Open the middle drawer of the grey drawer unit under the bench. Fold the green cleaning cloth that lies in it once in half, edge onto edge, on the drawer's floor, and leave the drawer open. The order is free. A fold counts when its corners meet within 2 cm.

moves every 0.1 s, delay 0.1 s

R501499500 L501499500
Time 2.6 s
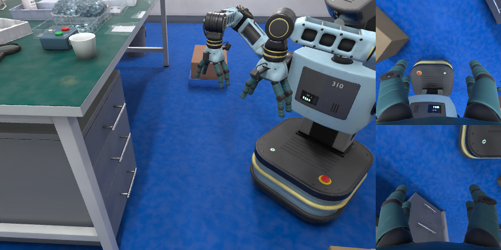C537 R526623492500600500567500426112t519434631i519566631m481566631r481434631e560583558 L559602414500600500433500574112t519566631i519434631m481434631r481566631e629563388

Re494509501
Re485523501
Re478534500 L501500500
Re475538497
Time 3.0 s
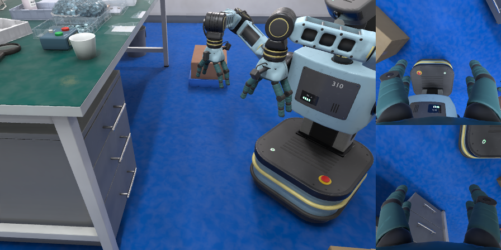C537 R526623492500600500567500426112t519434631i519566631m481566631r481434631e559586559 L559602414500600500433500574112t519566631i519434631m481434631r481566631e629563388

Re477535495
Re481530495
R500501499t500506500i500494500m500494500r500506500e483525493
R494504494502497503500t500512500i500488500m500488500r500512500 L502499499
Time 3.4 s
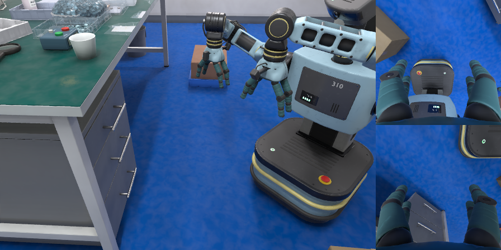C537 R526623492500600500567499426112t519436631i519565631m481565631r481435631e550600557 L559602414500600500433500574112t519566631i519434631m481434631r481566631e629563388

R487509488503495505500t500511500i500489500m500489500r500511500 L504499497
R483512484503494507500t500511500i500489500m500489500r500511500 L506498495
R482514482503493507500t500511500i500489500m500489500r500511500 L507498494
R481513482503493507500t500511500i500489500m500489500r500511500 L507498494
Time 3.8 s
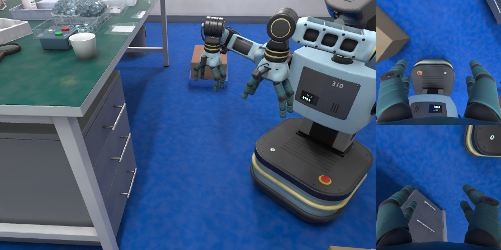C537 R522626488495600502571505430087t519449631i519552632m481552632r481448632e545604553 L560602413500600500433500574112t519566631i519434631m481434631r481566631e630563387

R478515479504492509500t500511500i500490500m500490500r500511500e481512480 L509497493e503499497
R471519474505490511500t500511500i500490500m500490500r500510500e480511476 L513496489e511498490
R465523468506487514500t500511500i500489500m500489500r500511500 L518495485e516497486
R461527464506485515500t500510500i500489500m500489500r500511500 L521494481
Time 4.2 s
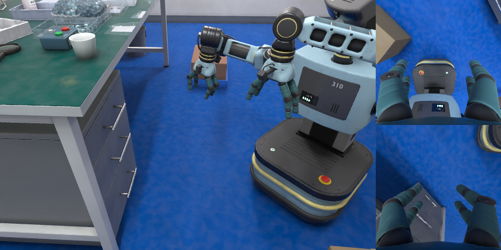C537 R513632481485599507577516438060t519463631i519540632m481540632r481460632e538608546 L563601410500600500433500574112t519566631i519434631m481434631r481566631e632562384

R461528464506485515500t500505499i500490499m500490499r500510499 L523493479
R461528465506485516500t500504499i500495499m500495499r500505499 L525492478
R461528465506485516500t500503499i500496499m500496499r500504499 L527492476
R461528465506485516500t500510498i500487497m500487497r500513497 L529492475
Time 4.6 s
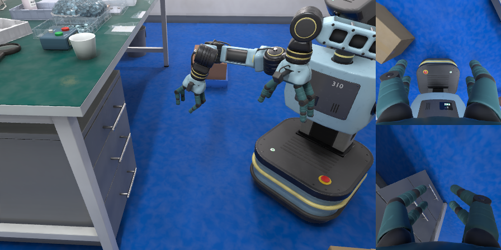C537 R497643467465593510582535456042t519472631i519530631m481530631r481471631e529614533 L572599401500600500433500574112t519566631i519434631m481434631r481566631e642561376

R460528465506485516500t500503500i500495499m500495499r500505499 L530491474
R460528465506485516500t500498501i500501501m500501501r500498501 L530491473
R460528465506485516500 L530491473e529501486
R460528465506485516500r500496501 L530491473
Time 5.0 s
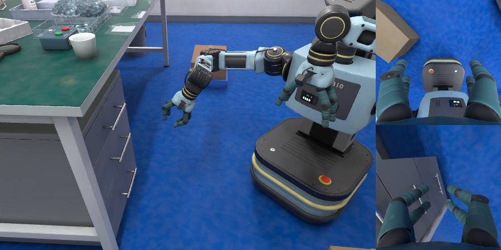C537 R484651456451586510582550471035t519474631i519525630m481525630r481475630e527618525 L580596393500600500433500574112t519566631i519434631m481434631r481566631e650562371

R460528466505485515500 L530491474
R458527467505486515500i500501500 L529492474
R455524472505487513500 L527492475
R450518479504490511500 L526493477
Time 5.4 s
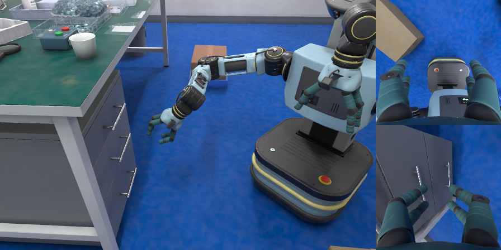C537 R469661444436577507576564488039t519472631i519528631m481527631r481472631e525623516 L590594384500600500433500574112t519566631i519434631m481434631r481566631e660563367

R446514488502493508500 L524493479
R443512496 L522494481
R446514501 L519494483e515503497
R456517503 L516495486
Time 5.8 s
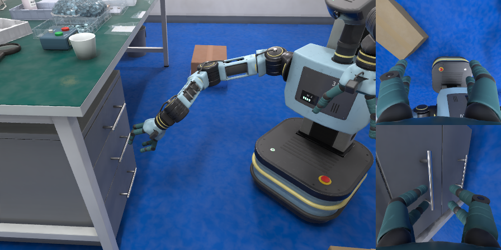C537 R451666440430571505571570496039t519472631i519528631m481528631r481472631e524625507 L598591377500600500433500574112t519566631i519434631m481434631r481566631e667565363

R468518503 L513496489
R479516503 L510497492
R488511503 L506498495
hold
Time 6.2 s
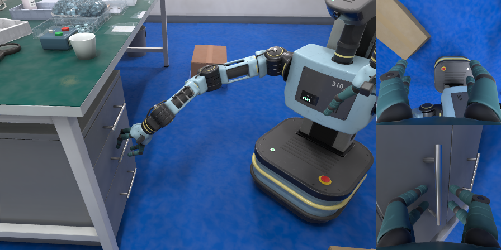C537 R440672441430571504571570496039t519472631i519528631m481528631r481472631e525627500 L602590373500600500433500574112t519566631i519434631m481434631r481566631e671566363

R498502502
hold
hold
hold
hold
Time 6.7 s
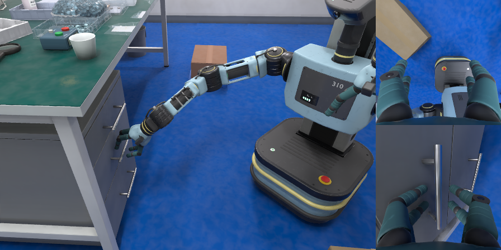C537 R439673441429571504571571496039t519472631i519528631m481528631r481472631e525627499 L602590373500600500433500574112t519566631i519434631m481434631r481566631e671566363

hold
hold
R501498500 L502499501
hold
hold
L501500500
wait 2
Rt500505500i500495500m500495500r500505500
hold
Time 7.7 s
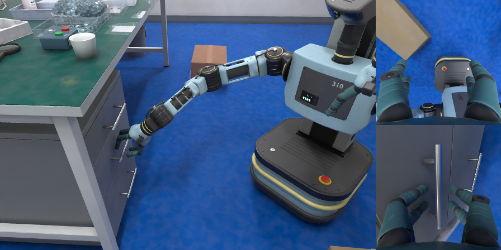C537 R439673441429571504571571496039t519472631i519528631m481528631r481472631e525627499 L603590373500600500433500574112t519566631i519434631m481434631r481566631e672566363

Rt500505500i500495500m500495500r500505500
Rt500505500i500495500m500495500r500505500
Rt500505500i500495500m500495500r500505500
Rt500505500i500495500m500495500r500505500
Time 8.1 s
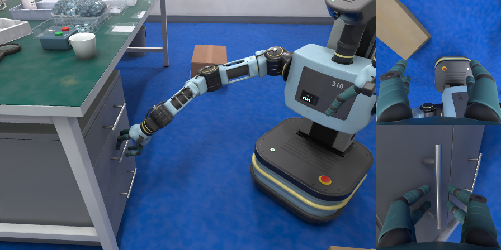C537 R439673441429571504571571496028t519479631i519522631m481522631r481478631e525627499 L603590373500600500433500574112t519566631i519434631m481434631r481566631e672566363

Rt500505500i500495500m500495500r500505500
Rt500505500i500495500m500495500r500505500
Rt500505500i500495500m500495500r500505500
Rt500505500i500495500m500495500r500505500
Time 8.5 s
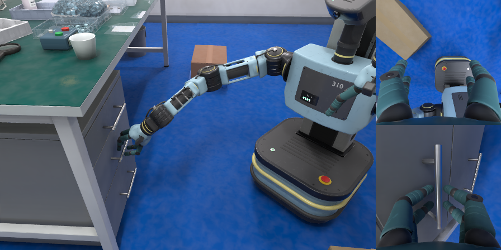C537 R439673441429571504571571496015t519485631i519517631m481516631r481484631e525627499 L603590373500600500433500574112t519566631i519434631m481434631r481566631e672566363

Rt500505500i500495500m500495500r500505500
Rt500505500i500495500m500495500r500505500
Rt500500499i500499500m500499500r500505500
Rt500505498i500493497m500492497r500506498
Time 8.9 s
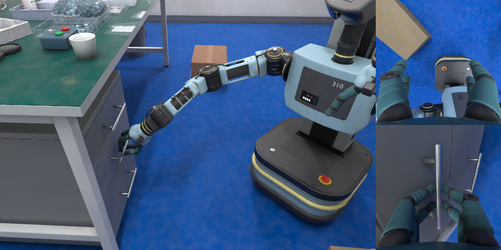C537 R439673441429571504571571496006t519489632i519512632m481512632r481489631e525627499 L603590373500600500433500574112t519566631i519434631m481434631r481566631e672566363

Rt500516492i500476487m500476487r500522488
Rt500526485i500464475m500463474r500534475
Rt500528482i500461470m500461469r500538470
Ri500463471m500463470r500536471
R502496500i500464472m500463471r500535472
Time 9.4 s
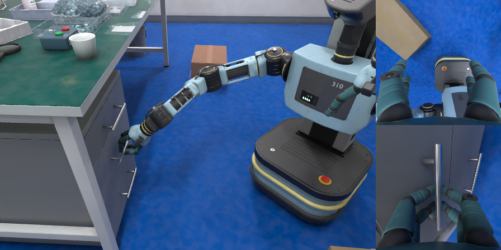C537 R438674441429571504571571496000t519493630i519508630m481508630r481493630e525627499 L602590373500600500433500574112t519566631i519434631m481434631r481566631e672566363

Rt500524484m500465472
Rt500519487r500529476
Ri500465471m500464471
Rt500499501i500491496m500491496r500503499
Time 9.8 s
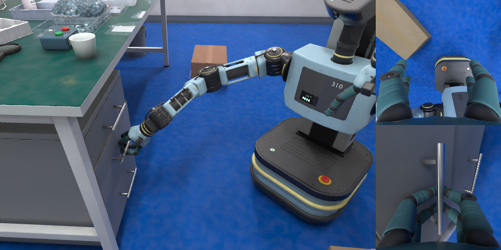C537 R438674441430571504571571496000t519499627i519506630m481506630r481499627e525627499 L602590373500600500433500574112t519566631i519434631m481434631r481566631e672566363

R509493499500500500500t500509495i500476485m500475485r500518490
R515494499t500519487i500463471m500463470r500530476
R525493498500500498500t500495502i500499499m500498499r500496502
R534493498t500505498i500484491m500483490r500512494
